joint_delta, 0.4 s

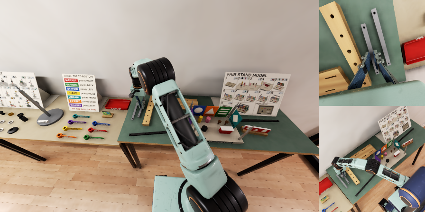R joints -35 51 -8 69 7 61 31, 567 314 31, 0 0 -100, 9 100 0, 13. Torso joints 280. Base. Camera 1 140 618, 70 4 -72, 6 -100 0

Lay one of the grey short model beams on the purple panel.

R501494500498499508500487
